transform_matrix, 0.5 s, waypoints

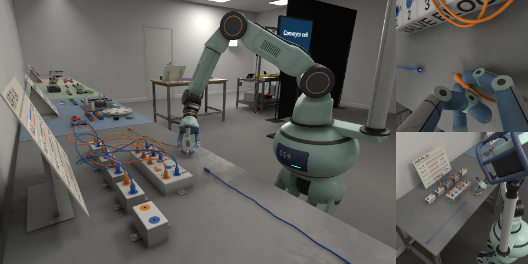R 411 -242 26, 41 53 -75, -44 -60 -67, 18, tips 0 28 102, 11 3 144, -12 2 144. Base. Camera 876 538 390, -53 -80 -30, -84 55 1
matrix: 0.800 -0.439 0.408 0.411 -0.600 -0.603 0.526 -0.242 0.015 -0.666 -0.746 0.026; gripper: 0.018; thumb: 0.000 0.028 0.102; index: 0.011 0.003 0.144; middle: -0.012 0.002 0.144
base: 0.000 0.000 0.000

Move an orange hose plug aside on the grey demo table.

matrix: 0.806 -0.442 0.393 0.391 -0.592 -0.605 0.532 -0.245 0.003 -0.662 -0.750 0.027; gripper: 0.003; thumb: 0.000 0.029 0.102; index: -0.005 0.001 0.136; middle: 0.004 0.002 0.137
